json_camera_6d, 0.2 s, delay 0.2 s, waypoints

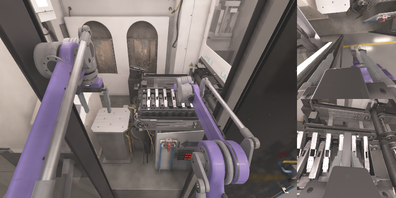R 203 -56 917, 10 10 99, 100 0 -10, 25. L -205 44 544, 0 79 61, 100 0 -1, 80. Camera 1626, 0 -79 -61
{"right": {"position": [0.203, -0.056, 0.917], "rotation": [0.009, -0.995, 0.100, 0.995, -0.001, -0.096], "gripper": 0.025}, "left": {"position": [-0.205, 0.044, 0.544], "rotation": [0.007, -0.611, 0.791, 1.000, 0.004, -0.005], "gripper": 0.080}}

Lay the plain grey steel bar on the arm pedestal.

{"right": {"position": [0.179, -0.055, 0.911], "rotation": [0.006, -0.995, 0.095, 0.995, -0.004, -0.098], "gripper": 0.000}, "left": {"position": [-0.205, 0.044, 0.543], "rotation": [0.007, -0.610, 0.792, 1.000, 0.004, -0.005], "gripper": 0.080}}
